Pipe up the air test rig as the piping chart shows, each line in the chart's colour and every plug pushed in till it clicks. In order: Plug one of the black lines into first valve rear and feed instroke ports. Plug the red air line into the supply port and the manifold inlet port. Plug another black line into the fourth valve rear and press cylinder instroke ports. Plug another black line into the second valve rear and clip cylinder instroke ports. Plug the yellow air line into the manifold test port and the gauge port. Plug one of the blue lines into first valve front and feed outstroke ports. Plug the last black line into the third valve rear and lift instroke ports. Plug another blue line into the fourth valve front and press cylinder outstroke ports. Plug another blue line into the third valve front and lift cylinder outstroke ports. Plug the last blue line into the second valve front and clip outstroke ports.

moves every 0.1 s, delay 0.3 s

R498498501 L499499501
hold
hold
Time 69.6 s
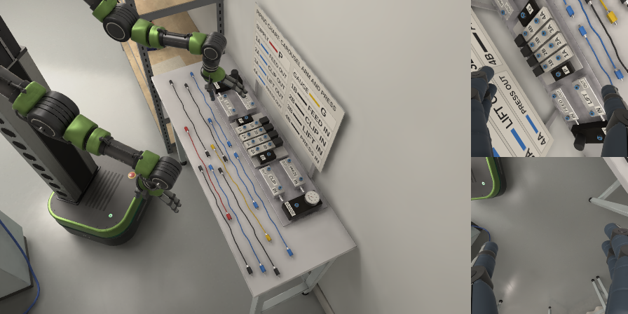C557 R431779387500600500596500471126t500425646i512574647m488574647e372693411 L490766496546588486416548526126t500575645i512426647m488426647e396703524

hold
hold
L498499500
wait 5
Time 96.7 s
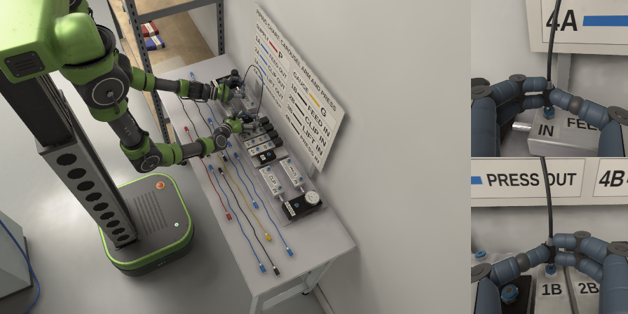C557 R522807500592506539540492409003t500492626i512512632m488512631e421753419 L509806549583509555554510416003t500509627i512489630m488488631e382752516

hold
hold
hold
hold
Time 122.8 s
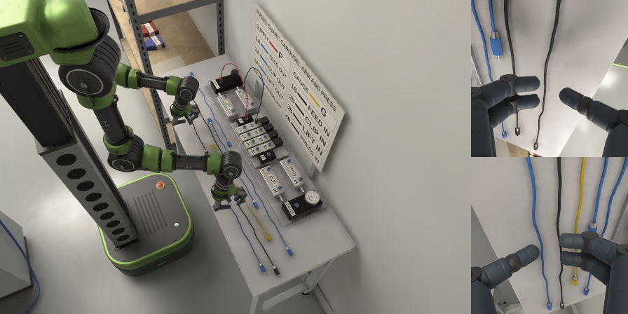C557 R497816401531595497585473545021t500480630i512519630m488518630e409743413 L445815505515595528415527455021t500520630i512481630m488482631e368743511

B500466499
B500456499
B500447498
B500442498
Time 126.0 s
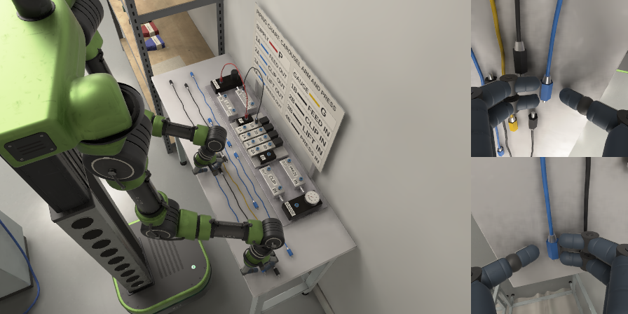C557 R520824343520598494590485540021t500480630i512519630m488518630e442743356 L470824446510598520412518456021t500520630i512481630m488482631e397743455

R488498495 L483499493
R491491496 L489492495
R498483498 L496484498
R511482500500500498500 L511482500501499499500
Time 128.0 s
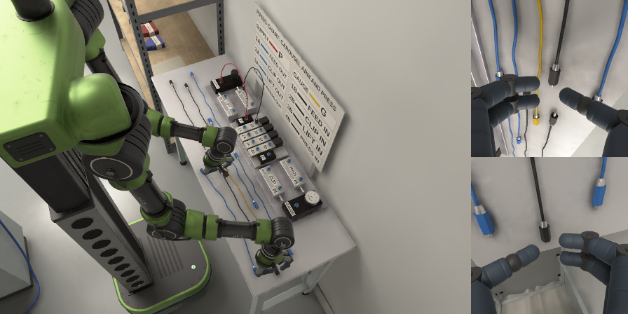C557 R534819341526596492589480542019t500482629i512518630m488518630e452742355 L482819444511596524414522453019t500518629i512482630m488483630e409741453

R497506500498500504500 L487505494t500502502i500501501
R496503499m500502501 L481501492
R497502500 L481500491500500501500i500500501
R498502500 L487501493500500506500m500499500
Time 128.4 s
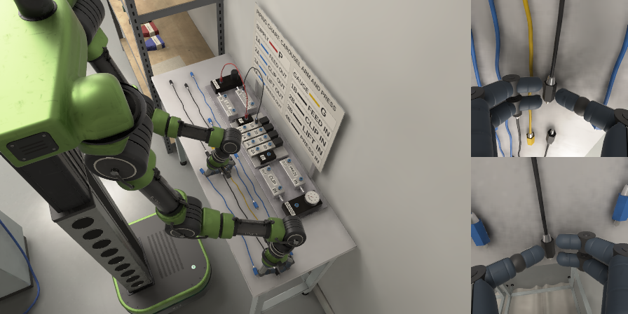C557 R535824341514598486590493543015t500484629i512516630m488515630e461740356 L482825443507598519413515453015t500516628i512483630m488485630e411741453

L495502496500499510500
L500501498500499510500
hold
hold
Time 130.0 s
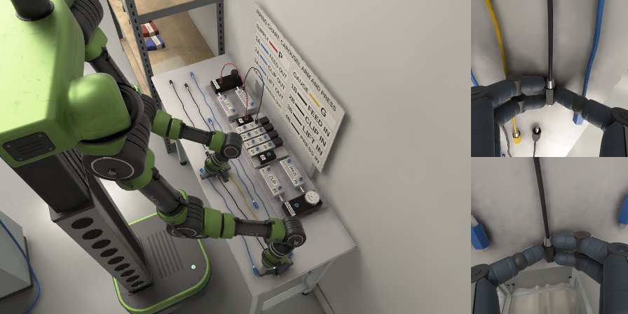C557 R535825341514598486590493542008t500487629i512512631m488512631e462740356 L478825441496598519412506453009t500514629i512487631m488490631e415740452

R497479503504500491500t500504499 L500480497505500491500
R496474503505500489500t500504498i500496498m500497498 L499475497505500489500m500503499
R495475503505500490500t500505498m500496498 L498476497505500490500t500497499i500503499
R496483503504500493500t500505497i500495497 L499484498503500493500m500504498
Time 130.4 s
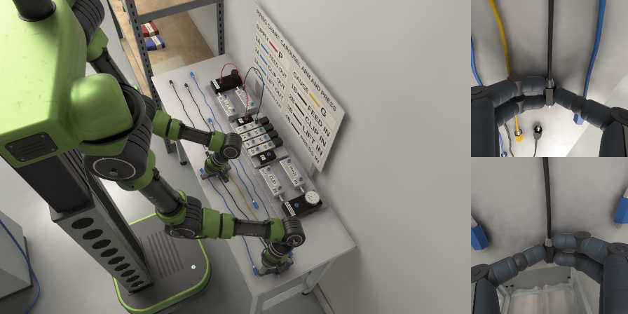C557 R535823342518598488590488542007t500488629i512511631m488512631e458741356 L478823440501598521412511453007t500512628i512488630m488488630e412741452

R498491502502500496500m500495497 L500491499t500496498i500504498
R500497501 Lt500495498m500505498
Rt500506497i500494497m500494497 Lt500495497i500505497m500505497
Lt500494497m500506497
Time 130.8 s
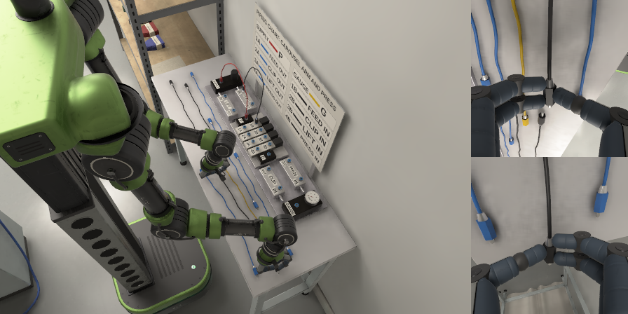C557 R534817343527596493588478541006t500488629i512511631m488512631e450742355 L478817439510596526414521454006t500512629i512488631m488489630e406742452

Li500506497
R498498500501501499500t500507496i500493496m500493496 L498498500500499498500t500494497m500507496
R499496501503502498500 L499497500499498494500i500507497
R499493502506503496500t500508495i500492495m500492495 L500494501497495488500
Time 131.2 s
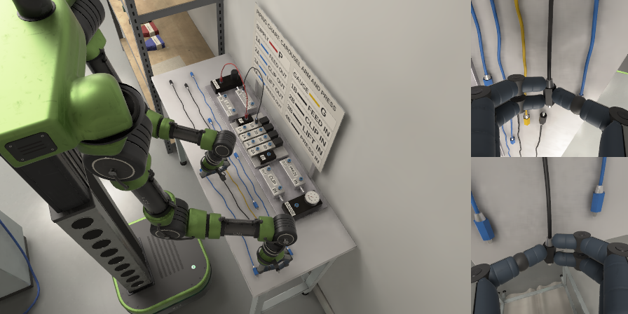C557 R535817343527596493588478541006t500489628i512511631m488511631e450742355 L479817439510596526414521454005t500511628i512488631m488489631e406742452

R500489504509505494500 L500490502495492482500t500493496i500508496m500508495
R500484507513508491500 L501486504493489476500t500492496m500509495
R501481510517510490500t500509496i500490495m500491495 L502482505492487471500i500508495
R502478515520511488500 L506479507491487468500t500492496i500509495m500510494
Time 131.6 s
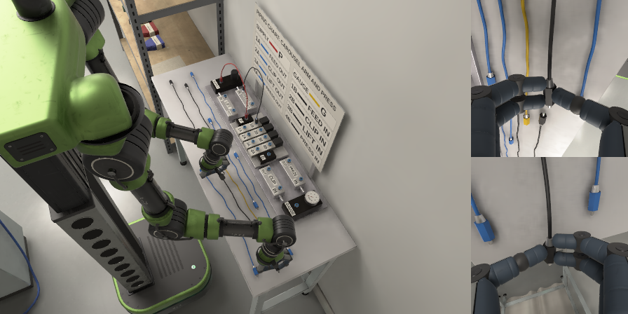C557 R535815343530595497589473537005t500489628i512511631m488511631e448742355 L479815439519595524419529449005t500511628i512488631m488489631e400742454

R505477522523512487500t500509495i500490494m500490494 L510477509491487467500t500492495
R507476530525513486500 L516475512491487467500t500491495i500510494m500511493
R511475537527514485500t500511493i500489494m500489494 L522475514491488467500
R513475545528515485500t500512492i500489493 L527475517491488467500i500511493
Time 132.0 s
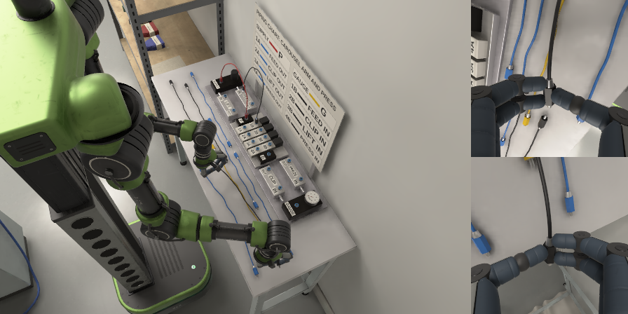C557 R536809348542590512588456520005t500490628i512511631m488511631e443743355 L482809441545587520439546436004t500510627i512488631m488489631e383742457

R515475552529515485500i500488493m500488493 L531475519491489468500t500491495m500512492
R516476559530515486500 L535476522490489469500
R518476564530515486500t500512492i500488493 L538477523490489470500
R520478568530515487500m500487492 L542478525490489471500t500490494i500512492m500513491
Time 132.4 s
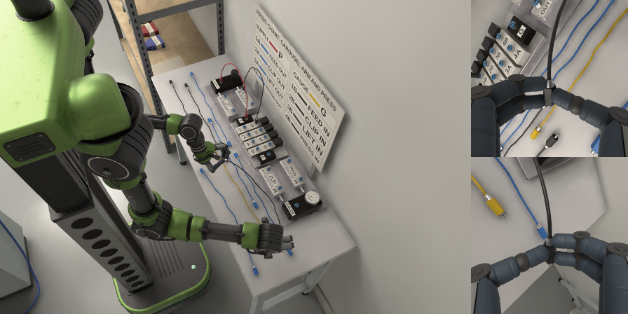C557 R540801361559576528580441491003t500491627i512511631m488512631e436743356 L490801446570568520467556424004t500510627i512488631m488489631e372741458

R521479571530515488500t500513492 L544479526490490473500
R522481573531515489500 L546481527489490475500t500489494i500513491m500514490
R522482574531516490500t500514491i500487492m500486491 L546482528488490476500
R523483573531516491500 L547483528488489477500
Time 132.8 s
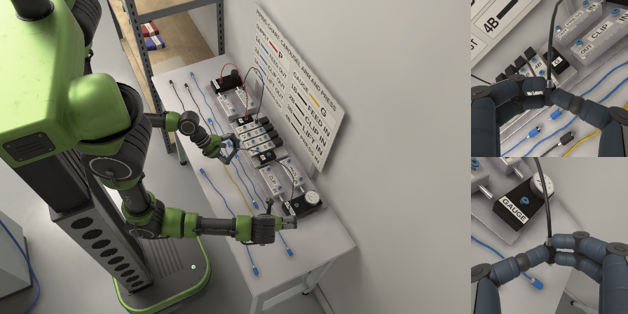C557 R547793383574555538567439458003t500491627i512510631m488512631e432743356 L504793453586546523494553415004t500510627i512489631m488489631e373741456

R523485572530517492500t500514490i500486491m500485490 L546485527487489479500t500488493i500514490m500515489
R522487568530517493500 L544486525487489480500
R520489563530518494500 L541488523486488481500t500487493i500515490m500516488
R518491554529519494500 L535490520486488483500
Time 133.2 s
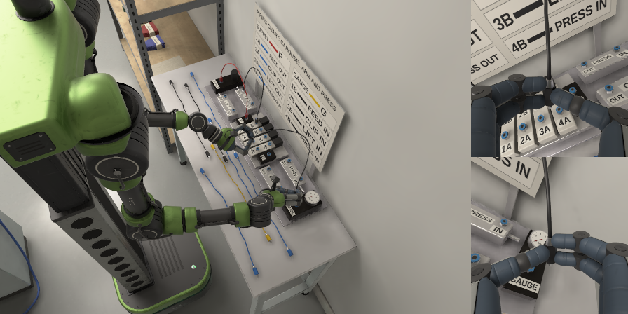C557 R556787406586534538551452429003t500491627i512511631m488512631e434743355 L519788462592526528516539409004t500510627i512489631m488489631e382742455

R515494542527518495500 L528493516487488485500
R511497530522516496500 L520496512489490488500
R507499518516513498500 L513497508492493491500
R504501509510509499500 L507498504495495494500
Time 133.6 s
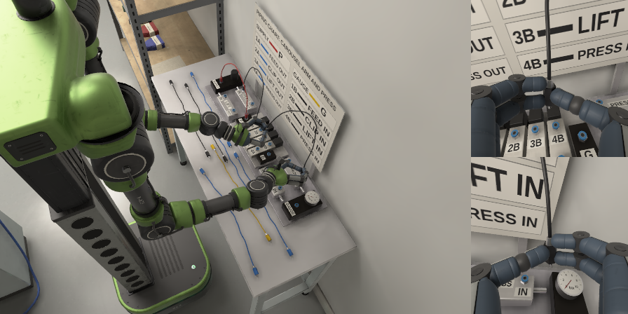C557 R562783425594517528532476408003t500491626i512510631m488512631e441743357 L532784469592513537534520408004t500510627i512489631m488489631e394743456

R501500504t500512493i500488493m500487492
Rt500510494i500490494m500489493 L500499500
hold
hold
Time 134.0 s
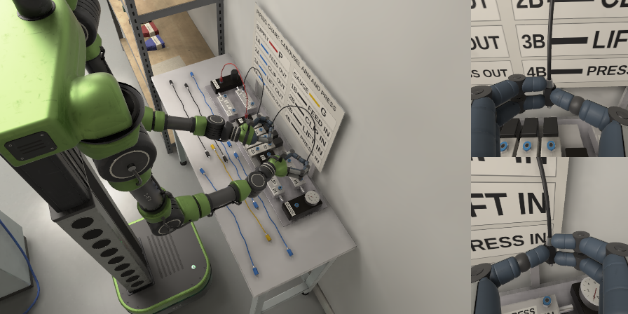C557 R565783429598512519520489403003t500491627i512511631m488512631e445743360 L536783471590509542541510410004t500510627i512489631m488489631e399743456

Lt500488494i500516489m500517487
hold
hold
R500499499
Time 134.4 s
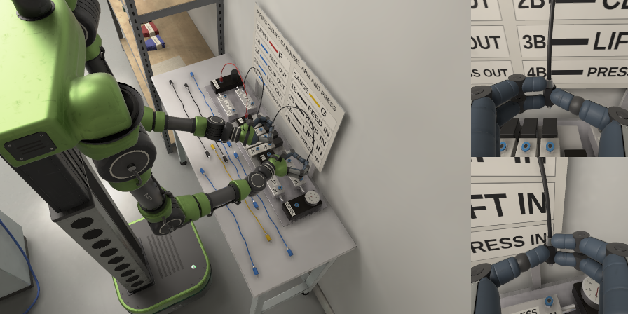C557 R565783429598512519520490403003t500491627i512511631m488512631e445743360 L536783471590508543542510410004t500510627i512489631m488489631e399743456

hold
hold
hold
R499500500
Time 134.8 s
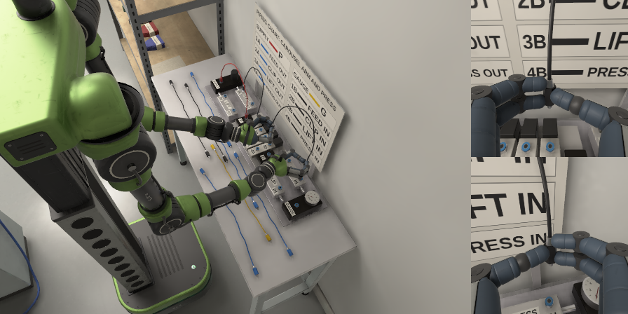C557 R565783429598512519520490403003t500491627i512511631m488512631e445742360 L536783471590508543542510410004t500510627i512489631m488489631e399743456

R499504500e501505501 L499504500e501505500
R499512500e501513500 L499512500e501513500
R499520500e501521500 L499520500t500488495m500517486e501521500
R499522500e501523500 L499522500e501523500
R499517500e500519500 L500517499e500519500
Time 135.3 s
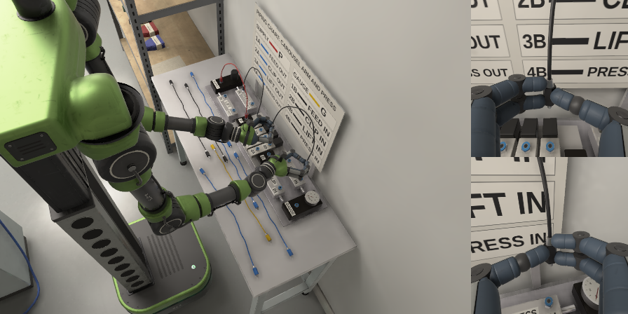C557 R565784429598512519520490403003t500491627i512511631m488512631e445744360 L535785471590508542542510410004t500510627i512489631m488489631e399744456

Re500510500 Le500510500
L499503499
hold
hold
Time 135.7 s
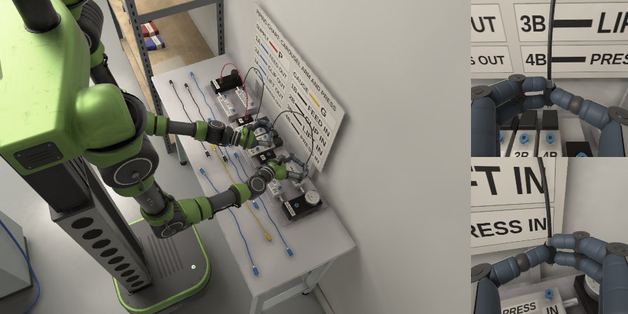C557 R565791429598512519520490403003t500491627i512511631m488512631e445750360 L536791471590508542542510410004t500510627i512489631m488489631e399750456

hold
hold
hold
Lt500489495i500516488m500518485
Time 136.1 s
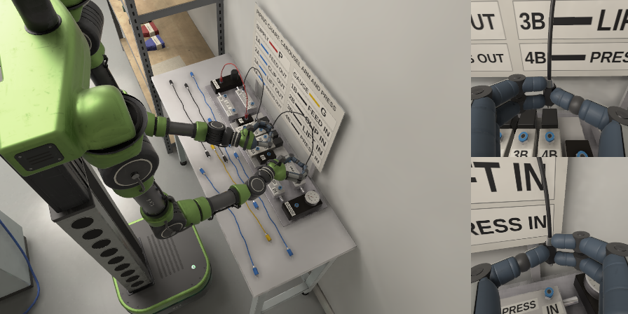C557 R565791429598512519520490403003t500491627i512511631m488512631e445750360 L535791471590508542542510410004t500510627i512489631m488489631e399750456

hold
R499503500501500499500 L499503500
R499510500502500499500 L499510500500500499500
R499519500503499498500 L499519500500500498500
R499528500503499497500 L499528500500500497500
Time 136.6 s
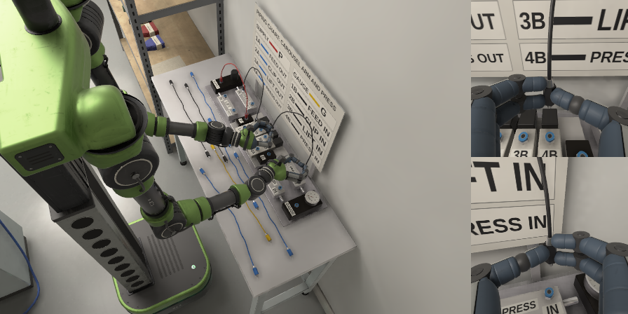C557 R565791429598512519520490403003t500491627i512511631m488512631e445750360 L536791471590508542542510410004t500510627i512489631m488489631e399750456

R499531499 L499531500500500497500
R499530499502500498500 L498530500
R499525499 L498525500t500490496
R499520499 L498520500
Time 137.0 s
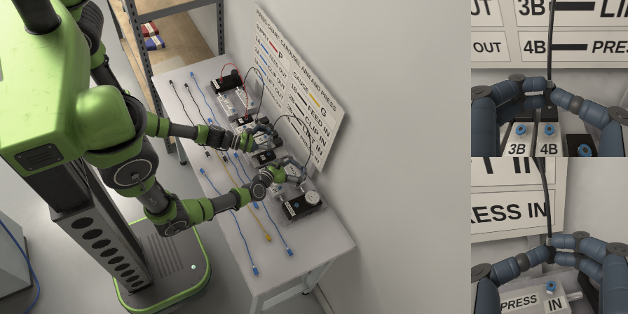C557 R565799430598509520521492402003t500491627i512511631m488512631e450750362 L535799471590506542542509410004t500510627i512489631m488489631e404750457

R498517499 L499516500
R499514499 L498514500
R498512499 L499512500
R499512499t500511493i500489493m500488493 L498512500
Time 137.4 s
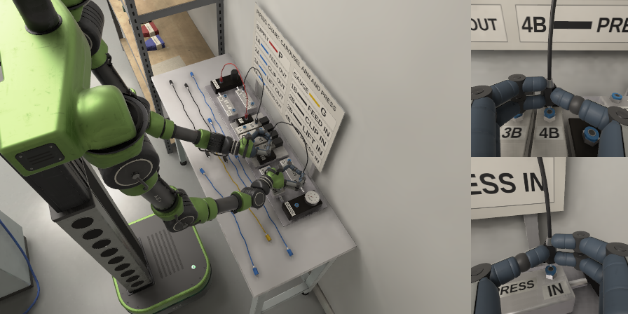C557 R565806429598507520520493402003t500491627i512511631m488512631e455749365 L535806471590505542542509410004t500510628i512489631m488489631e409749457

R498511499t500512492i500487492m500486492
Rt500514491i500486492m500485491 L498509500
Rt500515490i500485491m500484490
R499506499 L498508500
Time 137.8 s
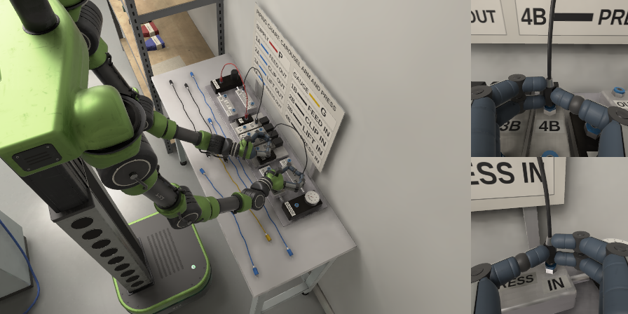C557 R565808429598506520521493402003t500491627i512511631m488512631e458748367 L535808471590504542542509410004t500510628i512489631m488489631e413748458

hold
hold
Lt500490497m500518484
L499504500
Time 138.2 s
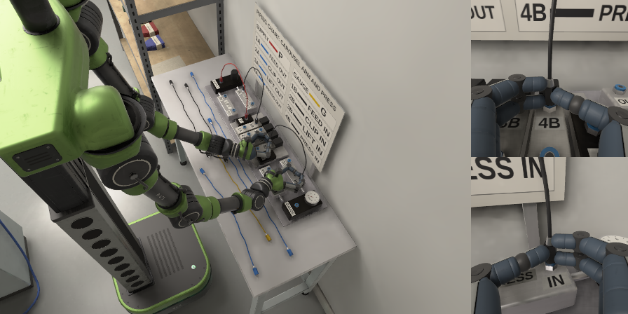C557 R565809429598507520521493402003t500491627i512511631m488512631e458748367 L535809471590505542542509410004t500510628i512489631m488489631e413748458

R499501499 L499501500
R499498499 L499498500
L499497499
R498497499
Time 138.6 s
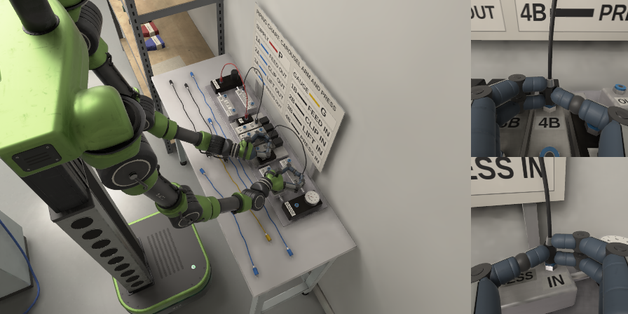C557 R565809429598507520521493402003t500491627i512511631m488512631e458748367 L535809471590505542542509410004t500510629i512489631m488489631e413748458

hold
hold
hold
Lt500488495
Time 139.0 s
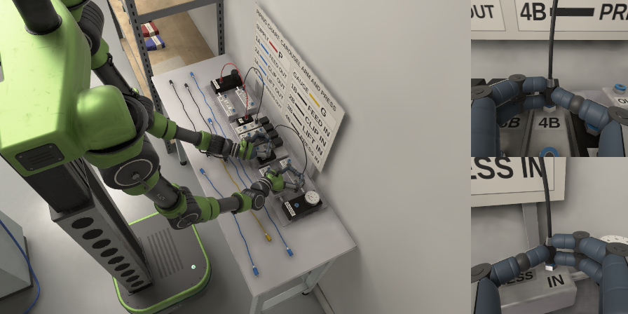C557 R565809429598508520520493402003t500491627i512510631m488512632e456748366 L535809471590506543542509410005t500511629i512489631m488489631e411749457

hold
hold
hold
Lt500487493
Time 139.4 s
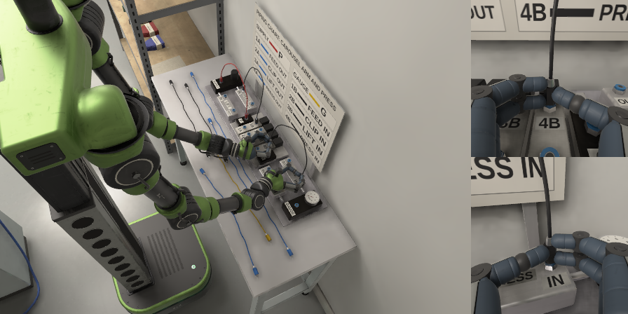C557 R565809429598508520520493402003t500491627i512510631m488511632e456748366 L535809471590506542542509410005t500511630i512489631m488489630e411748457

hold
hold
hold
Lt500490495i500512492m500514490
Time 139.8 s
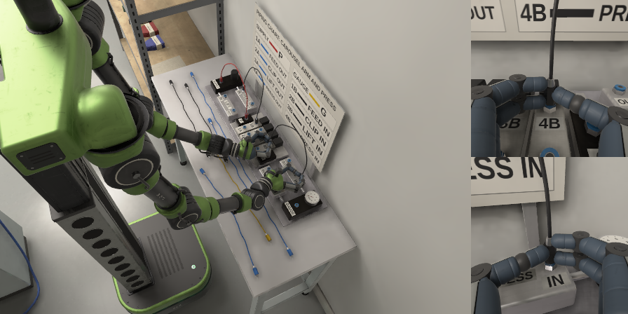C557 R565809429598508520520493402003t500491627i512510631m488511632e456748366 L535809471590506542542509410005t500511630i512489631m488489630e411748457

R499498499t500510493i500491493m500490492 Lt500497499i500504498m500505497
Rt500499499i500500497m500499496 Lt500501500i500499500m500499500
Rt500490503i500507500m500506499 Lt500502500i500498500m500498500
Rt500489503i500508500m500507499 Lt500504500i500497500m500497500
R499499500t500489503i500508501m500508500 L499500500t500505500i500496500m500496500
Rt500495501m500504500 Lt500507500i500494500m500493500
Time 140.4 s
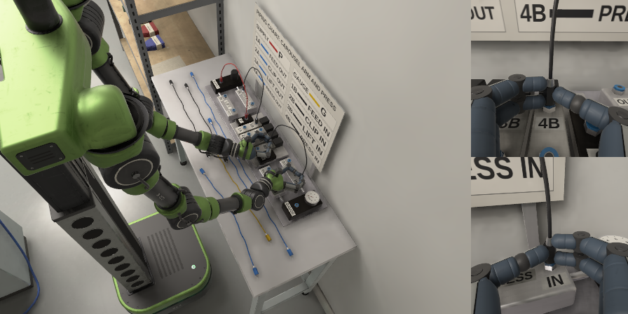C557 R565808429598507520520493402006t500489627i512512629m488512630e456748366 L535809471590505542542509410008t500513630i512488631m488488631e411748457

Rt500499500i500501500 Lt500505500m500495500
hold
hold
Lt500500499
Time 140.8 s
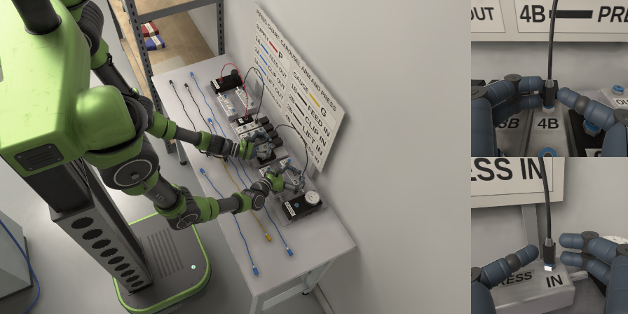C557 R565808429598508520520493402023t500479630i512519630m488519630e456748366 L535809471590505542542509410019t500519630i512483631m488482630e412748457

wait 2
R498498500 L499498500
R497496499 L497496499
R491491498 L492491496
R484486497 L485486493
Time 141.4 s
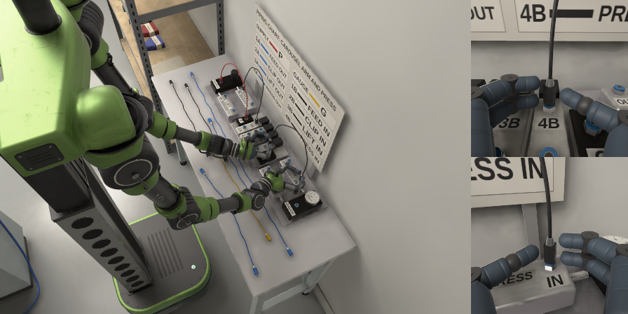C557 R565808429598508520520493402022t500480630i512518630m488519630e456748366 L535809471590506542542509410021t500520629i512482631m488482631e411748457

R475483495498499501500 L477483491501501499500
R469482495495497501500 L471482491502503498500
R468484495491494503500 L468485495503506496500
R469486496488492504500 L468489500505508495500
